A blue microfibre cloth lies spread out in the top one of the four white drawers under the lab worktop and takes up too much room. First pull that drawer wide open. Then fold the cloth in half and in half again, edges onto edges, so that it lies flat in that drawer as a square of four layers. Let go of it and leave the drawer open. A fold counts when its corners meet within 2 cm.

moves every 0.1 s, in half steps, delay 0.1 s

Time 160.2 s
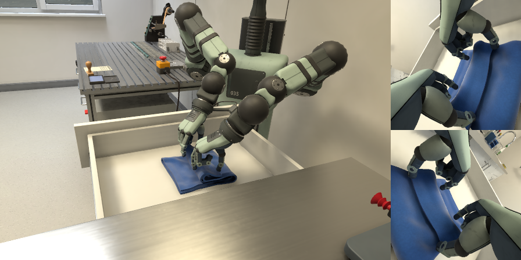C527 R504607419500600500432500426034t513508604i513571605m505537562r492534555e498522490 L514607397500600499600500496033t513492604i513429605m506463562r492466555e595540436

R499480502 L499480502
R497462501 L497462501
R497454501 L497454501
R497462501 L497462503
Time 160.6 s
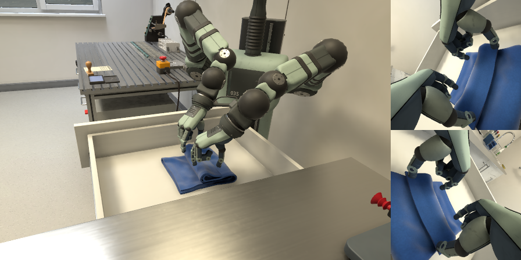C527 R504602419500600500432500426033t513508604i513571605m505537562r492534555e498520491 L514602397500600499600500496033t513492604i513429605m506463562r492466555e594538436

R497476501 L499478502
R499492502
hold
hold
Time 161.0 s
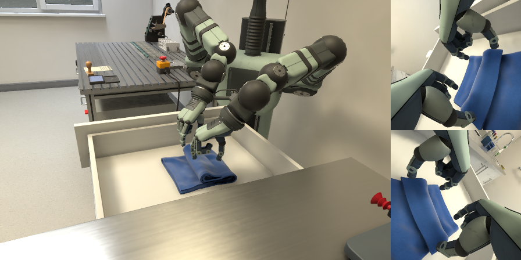C527 R504598419500600500432500426033t513508604i513571605m505537562r492534555e498519494 L514598397500600499600500496033t513492604i513429605m506463562r492466555e594537438

hold
Re489510490
Re479516487
R500500500499498502500e480518485 L501498503499500502500
R506500502497498508500 L505500504498500506500
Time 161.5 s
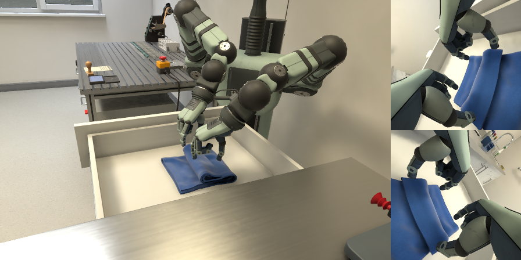C527 R504598419500600500432500427033t513508604i513571605m505537562r492534555e496520493 L514598397500600499600500496033t513492604i513429605m506463562r492466555e594536438

R511502506496500513500 L511502506496500513500e536510487
R519504506491500520500 L518504510490500522500
R523506508489500526500 L523506512489500528500
R525508508487500532500 L523506514487502532500
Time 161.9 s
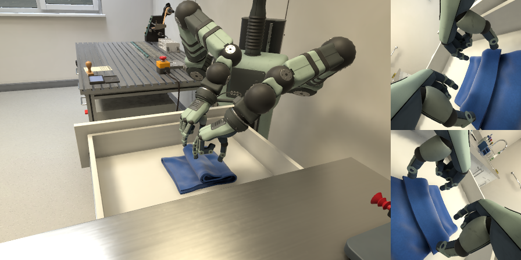C527 R505599419491600497433492426033t513508604i513571605m505537562r492534555e499521491 L515599397492600496600508496033t513492604i513429605m506463562r492466555e602537436

R523512508487500532500 L521512513488500530500
R515526505490500524500 L515526511492500525500
R506538502493500515500 L506538506494500517500
R483534494497500508500 L482534496
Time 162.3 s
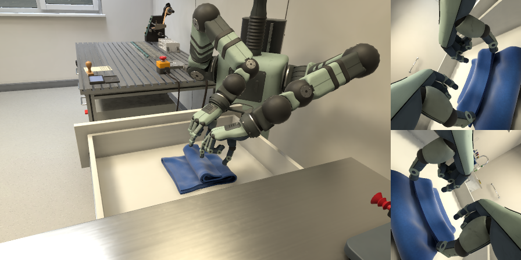C527 R509602420471595488437472428033t513508604i513571605m505537562r492534555e513523487 L519602399471595488596528494033t513492604i513429605m506463562r492466555e616541433

R462520487e479518482 L462520487
R449508483 L449506483
R447502482 L447500482
R449496483 L449496483
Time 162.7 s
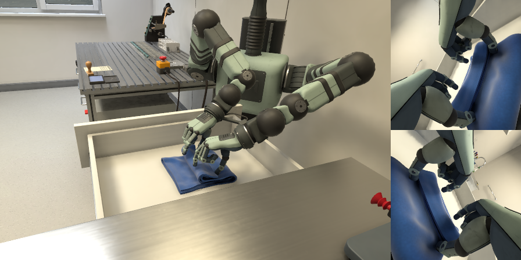C527 R503607417468594488438469428033t513508604i513571605m505537562r492534555e511526484 L513607397468594487595531494033t513492604i513429605m506463562r492466555e610546431

R449494481 L449494481
R447492482 L448494480
R449488483 L449488481
R462470487 L462468487
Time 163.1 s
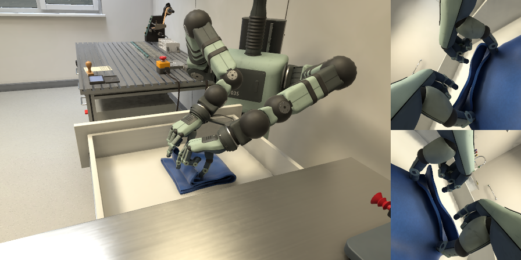C527 R492606413468594488438469428033t513508604i513571605m505537562r492534555e504527484 L502607392468594487595531493033t513492604i513429605m506463562r492466555e599549431

R477450492 L477450492
R491446497 L490446499
R497456501 L497458501
R500476500 L499476502
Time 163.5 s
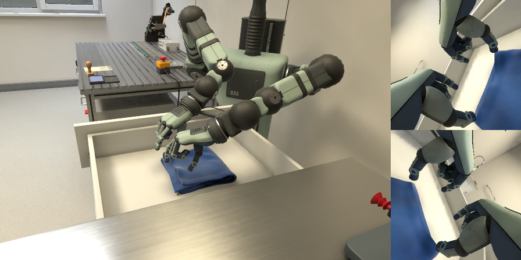C527 R486598411468594488438469428033t513508604i513571605m505537562r492534555e501524487 L496598390468594487595531493033t513492604i513429605m506463562r492466555e593547432

R499492502
hold
hold
L516504491498506499500
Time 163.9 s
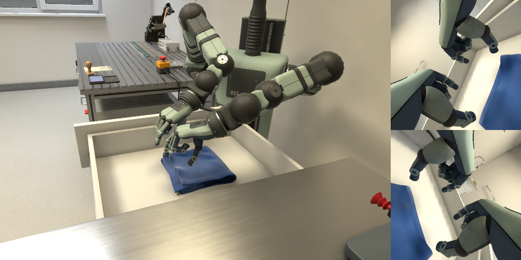C527 R486596411468594488438469428033t513508604i513571605m505537562r492534555e501522489 L496596390468594487595531494033t513492604i513429605m506463562r492466555e593546433

L534510475494514498500
L555518457492524497500
L567522451491530497500
L571522446489530496500
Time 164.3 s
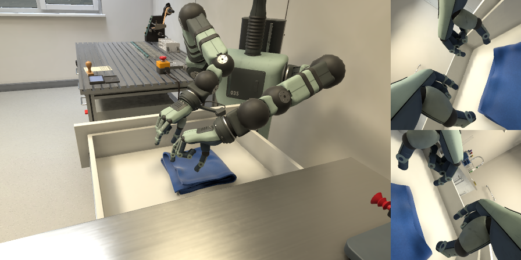C527 R486595411468594487438469428033t513508604i513571605m505537562r492534555e501522489 L502598385468594487594530483033t513492604i513429605m506463562r492466555e594549431

L565520450491528497500
R499498502 L550516464492522497500
L535512478494516498500
L520504492
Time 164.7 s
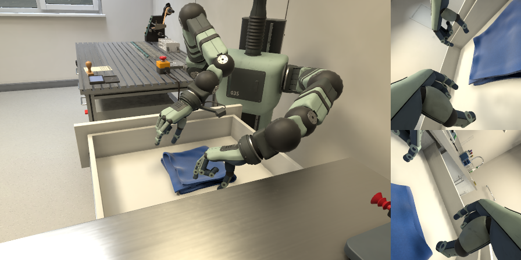C527 R486596411468594487438469428033t513508604i513571605m505537562r492534555e501522489 L515602375468594487589526464033t513492604i513429605m506463562r492466555e593559429

hold
hold
hold
hold
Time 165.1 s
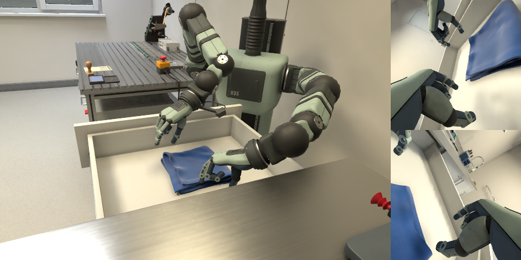C527 R486595411468594487438469428033t513508604i513571605m505537562r492534555e501522489 L517603373468594487588525460033t513492604i513429605m506463562r492466555e592561428

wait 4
R504502506502500494500t500502500i500498500 L493496515502496494500t500497500i500503500
R508504509503500491500t500508500i500492500m500500499r500500499 L485496525506490489500t500492500i500508500m500500499r500500499
R510506514505500485500t500502500i500498500m500500501r500499500 L477494537509484486500t500498500i500502500m500500501r500501500
R514510515506500481500t500509499i501491499m500500499r500500499 L471492543510480482500t500491499i500508499m500500499r500500499
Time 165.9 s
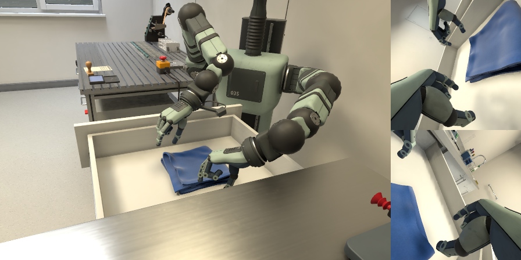C527 R487596411471595489437472428030t513510605i513568605m505537562r492534555e500522489 L516603375472595488590522464029t513490604i513432605m506463562r492466555e592558429

R516512516508500477500t500499500i500501500m500500501r500500501 L469492547511478480500t500501500i500499500m500500501r500500501
R518514516510500478500t499500500i500499500 L467492548511478479500t499500500i500501500
R518512516510502478500t500498500 L470494545511478479500t500502500
R516514516507502479500 L473498544511480480500
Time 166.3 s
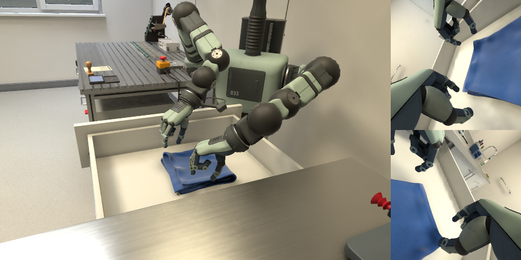C527 R491599414485599494434486427025t513514604i513565605m505537562r492534555e495522491 L510602384486599492597512479024t513486604i513435605m506463562r492466556e590549433

R513524513506500483500t500501500 L479512537510484484500t500499500
R509536510504500487500 L483526530508486488500
R507538504505500491500 L489534521505490491500
R506532502502500494500 L495532515504494495500
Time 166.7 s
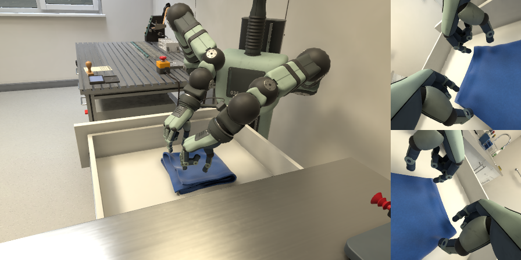C527 R494604417498600499432497427025t513514604i513565605m505537563r492534556e490523491 L506604391498600498600502492024t513486604i513435605m506463563r492466556e584545436

R503518503 L499518508
L501506504
R501498503
hold
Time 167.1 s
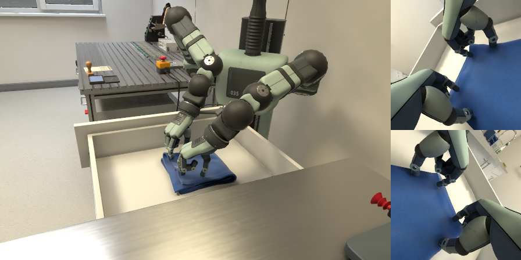C527 R495609417500600500432500427024t513514604i513565605m505537563r492534556e489525489 L505608393501600500600499495024t513486604i513435605m506463563r492466556e583546436

hold
hold
hold
L504498501
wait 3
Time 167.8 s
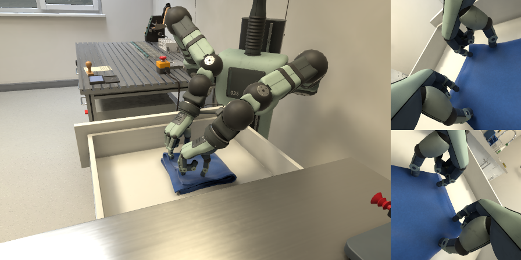C527 R495608417500600500432500427024t513514604i513565605m505537563r492534556e489525489 L505608393501600500600499495024t513486604i513435605m506463563r492466556e583546436

R499500502 L499500502
R499504502 L499504502
R501506503 L501506503
R501506503 L501506503
R501506503 L501506503
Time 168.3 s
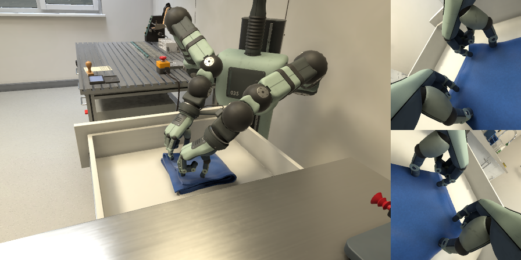C527 R495609417500600500432500427024t513514604i513565605m505537563r492534556e489526489 L505609393501600500600499495024t513486604i513435605m506463563r492466556e583547436

R501506503 L501506503
R501506503 L501506503
R500506500 L501506503
R502506501t500503500i500497500 L503508503t500497500i500503500
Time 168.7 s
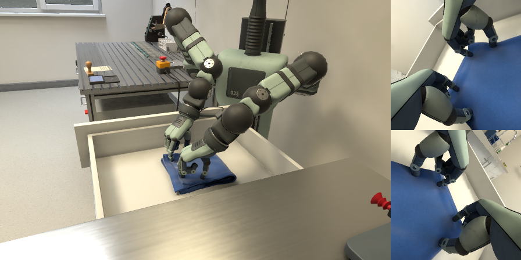C527 R495611417500600499432500427024t513514604i513565605m505537563r492534556e489526488 L505611393501600500600499495024t512486604i513435605m506463563r492466556e583547436

R504504501t500505500i500495500 L505508504t500495500i500505500
R506502502 L505504504
R508502503t500504500i500495500 L506502506t501496500i500505500
R508504503t500504500i500495500 L506504506t501496500i500505500
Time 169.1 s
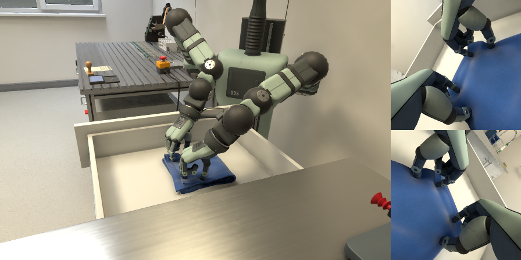C527 R495611417500600499432500427019t512517604i513562605m505537563r492534556e490527488 L506612393500600500600500495019t512483604i513438605m506463563r492466556e584547435

R508504503t500504500i500495500 L506506506t501496500i500505500
R506504502t500504500i500495500 L506504506i500506500
R506504502t501504500i500494500 L506504506t500496500i500506500
R508504503t501505500i500493500 L507506504t501496500i501507499
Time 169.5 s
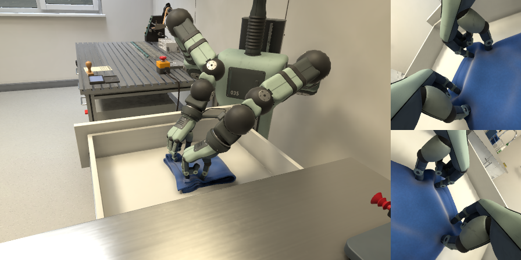C527 R496612417500600499432500427015t512521605i512559606m505537563r492534556e490527487 L507612394500600500600500495014t512479604i512442606m506463563r492466556e585546435

R508504503t501505500i501493500 L507506504t501496500i501508499
R508506503t501505500i501492499 L507506504t501496500
R508506503t500505500i501491499 L506506506t501496500
Rt501506500i501495499 Lt501496500i501506500
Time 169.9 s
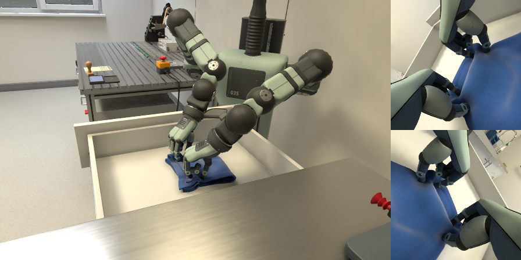C527 R498612417500600499432499427009t512524605i513555606m505537563r492534556e491527487 L507612395500600500600500495009t512476604i513446606m506463563r492466556e586546435

R505504504t501506500 L505506504t501495500i501506500
Rt501507499 Lt501495500
Rt500508499 Lt500494500i500502499
R502506501t500504499i500495499 Lt500493500
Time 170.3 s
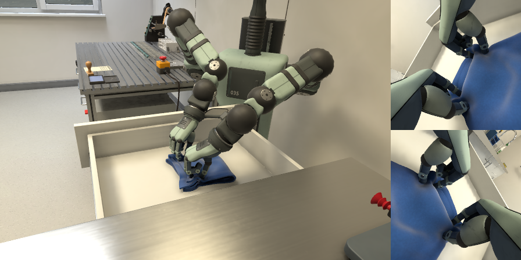C527 R498612417500600499432499427006t512528605i513554606m505537563r492534556e491527487 L508612395500600500600500495006t512474605i513447607m506463563r492466556e587545435

Rt502517494i503481494m500500498r500500499 Lt501492500
Rt504530485i506468485m500500497r500500497 Lt502490497i502513497m500500499r500500499
Rt506538477i508462476 Lt503476489i505528489m500500497r500500498
Rt506536478m500500497 Lt505464479i508539478r500500497
Rt506535479i508466478m500500497r500500498 Lt506463477i509538475m500500497
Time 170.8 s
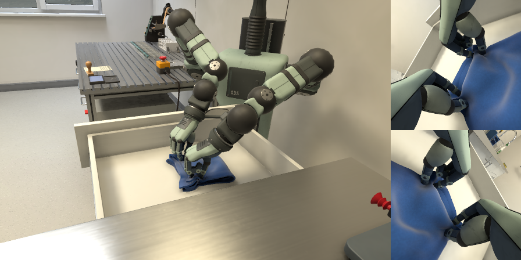C527 R498612417500600499432499427000t512532604i513549605m505537560r492534553e492527487 L508612395500600500600500495000t512470605i513450606m506463562r492466555e587545435

Rr500500498 Lm500500497r500500498
Ri508466478m500500497r500500498 Lr500500498
Rr500500498 Lm500500497r500500498
Rm500500497r500500498 Lr500500498
R501496503r500500498 L504498501i508537476m500500497r500500498
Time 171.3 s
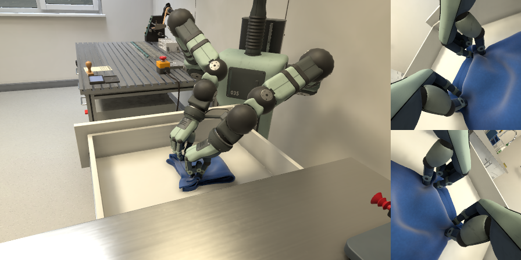C527 R498612417500600499432499427000t512532604i513549605m506537556r492534551e492527487 L508612395500600500600500495000t513468604i513451606m506463557r492466552e587545435

R503482503m500500498r500501498 L506484502r500500498
R507466504m500500498 L507466504m500500498r500500498
R508452507t506535479m500501498 L509452505m500499498r500499498
R508450507r500501499 L508450507t505464478
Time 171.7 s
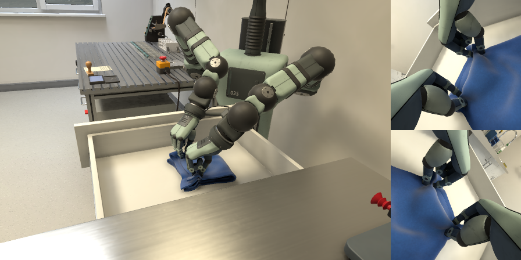C527 R499609417500600500432500427000t512532604i513549605m506537554r492535548e492525488 L509609395501600500600499495000t513468604i513451606m506463555r492466549e588543436

R505460504i508465478 L507458504r500499499
R503474503 L503474503r500499499
Ri508465477
Rt506536478 Lr500499499
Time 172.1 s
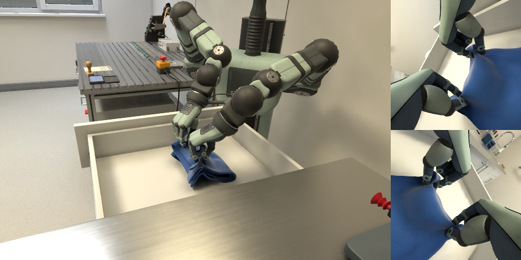C527 R500601418500600500432500427000t512533604i513549605m506538553r492536547e493521492 L510601396500600500600500495000t513468604i514451606m506462553r492465548e589539438

L501498503
hold
Ri508465477
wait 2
R507490504504500495500 L509490505502500494500
R514480509506500489500 L516480508504500489500
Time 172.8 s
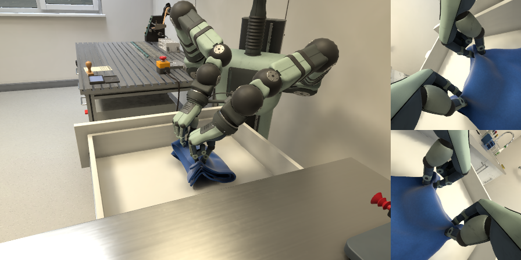C527 R500600418500600500432500427000t512533604i513549605m506538553r492536547e493521492 L510601396501600500600499495000t513468604i514451606m506462553r492464547e589539438

R523466514508500482500 L523466512506500481500
R530460517510500476500 L530462518508500475500i508537475
R538458519511500472500 L537458521511500472500
R541460522512498470500 L543460523512500470500
